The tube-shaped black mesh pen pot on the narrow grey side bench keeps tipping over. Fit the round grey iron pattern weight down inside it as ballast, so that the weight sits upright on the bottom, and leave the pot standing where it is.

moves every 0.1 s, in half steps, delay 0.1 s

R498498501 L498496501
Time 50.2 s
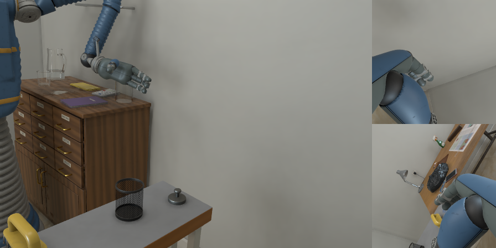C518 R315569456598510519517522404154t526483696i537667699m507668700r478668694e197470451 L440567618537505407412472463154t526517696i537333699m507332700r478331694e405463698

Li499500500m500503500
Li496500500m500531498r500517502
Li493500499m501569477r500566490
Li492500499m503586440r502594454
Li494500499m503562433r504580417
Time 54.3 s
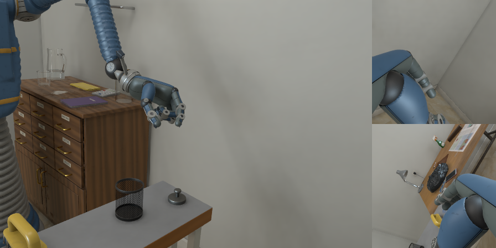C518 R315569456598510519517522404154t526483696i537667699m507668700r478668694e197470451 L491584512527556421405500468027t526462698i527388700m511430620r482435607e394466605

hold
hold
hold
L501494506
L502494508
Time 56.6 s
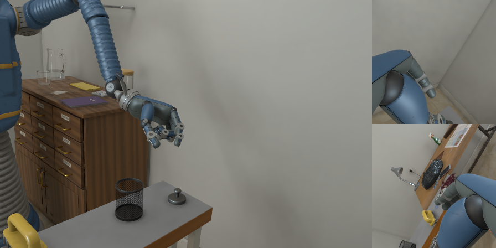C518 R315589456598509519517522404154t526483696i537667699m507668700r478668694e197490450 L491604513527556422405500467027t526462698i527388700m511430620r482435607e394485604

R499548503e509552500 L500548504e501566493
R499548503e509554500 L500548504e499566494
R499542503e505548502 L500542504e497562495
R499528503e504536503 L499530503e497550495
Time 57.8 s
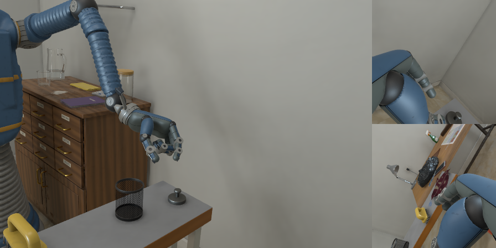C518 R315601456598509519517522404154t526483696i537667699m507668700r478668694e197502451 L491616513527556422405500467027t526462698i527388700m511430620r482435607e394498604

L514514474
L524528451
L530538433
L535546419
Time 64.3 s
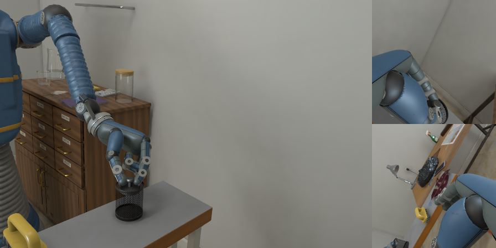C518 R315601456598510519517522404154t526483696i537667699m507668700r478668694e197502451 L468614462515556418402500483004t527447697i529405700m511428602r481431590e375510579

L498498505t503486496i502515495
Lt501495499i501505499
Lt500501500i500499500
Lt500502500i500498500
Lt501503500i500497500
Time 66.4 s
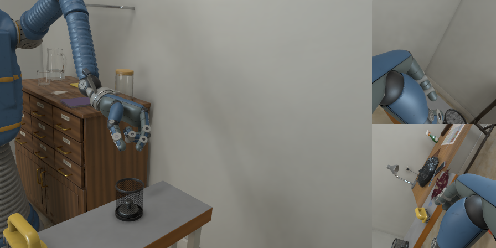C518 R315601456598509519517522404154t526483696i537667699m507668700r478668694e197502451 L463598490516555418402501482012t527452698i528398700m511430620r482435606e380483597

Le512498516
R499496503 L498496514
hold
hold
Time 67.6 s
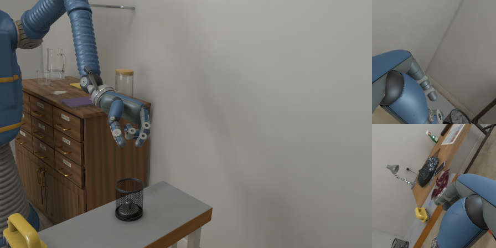C518 R315601456598510519517522404154t526483696i537667699m507668700r478668694e197502451 L462598495515556418402500482012t527452698i528398700m511430620r482435606e382480602

done
